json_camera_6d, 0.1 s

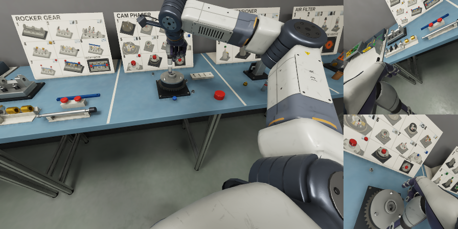R 3 -220 577, -2 71 70, 17 -69 70, 71, tips 15 -11 123, 17 105 124, 6 44 79, -10 40 66, -22 39 60. L -522 140 170, 0 70 72, 51 62 -60, 96, tips 15 12 123, 21 -106 124, 4 -106 125, -13 -107 122, -28 -104 102. Base. Head -31 46. Camera 384, 0 -70 -72
{"right": {"position": [0.003, -0.220, 0.577], "rotation": [-0.985, -0.134, 0.105, 0.169, -0.691, 0.702], "gripper": 0.071, "thumb": [0.015, -0.011, 0.123], "index": [0.017, 0.105, 0.124], "middle": [0.006, 0.044, 0.079], "ring": [-0.010, 0.040, 0.066], "little": [-0.022, 0.039, 0.060]}, "left": {"position": [-0.522, 0.140, 0.170], "rotation": [0.861, -0.366, 0.353, 0.508, 0.618, -0.600], "gripper": 0.096, "thumb": [0.015, 0.012, 0.123], "index": [0.021, -0.106, 0.124], "middle": [0.004, -0.106, 0.125], "ring": [-0.013, -0.107, 0.122], "little": [-0.028, -0.104, 0.102]}, "base": [0.000, 0.000, 0.000], "head": [-0.532, 0.801]}

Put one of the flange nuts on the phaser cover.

{"right": {"position": [0.003, -0.220, 0.577], "rotation": [-0.985, -0.134, 0.106, 0.169, -0.691, 0.702], "gripper": 0.072, "thumb": [0.015, -0.012, 0.123], "index": [0.015, 0.105, 0.124], "middle": [0.006, 0.043, 0.075], "ring": [-0.010, 0.040, 0.065], "little": [-0.021, 0.039, 0.059]}, "left": {"position": [-0.522, 0.140, 0.170], "rotation": [0.861, -0.366, 0.353, 0.508, 0.618, -0.600], "gripper": 0.096, "thumb": [0.015, 0.012, 0.123], "index": [0.021, -0.106, 0.124], "middle": [0.004, -0.106, 0.125], "ring": [-0.013, -0.107, 0.122], "little": [-0.028, -0.104, 0.102]}, "base": [0.000, 0.000, 0.000], "head": [-0.532, 0.801]}
